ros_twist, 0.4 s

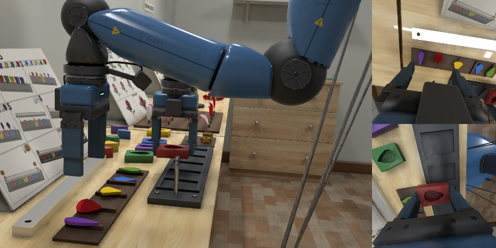R 388 -52 787, 0 0 -100, -100 -1 0, 70. L 495 215 825, 0 0 -100, 0 -100 0, 94. Camera 264 846 1016, 11 -98 -19, -99 -12 5

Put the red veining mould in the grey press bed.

right_twist: {linear: {x: -0.053, y: 0.189, z: -0.003}, angular: {x: -0.02, y: -0.01, z: -0.02}}
right_gripper: {position: 0.064}
left_twist: {linear: {x: 0.000, y: 0.000, z: 0.000}, angular: {x: 0.00, y: 0.00, z: 0.00}}
left_gripper: {position: 0.094}
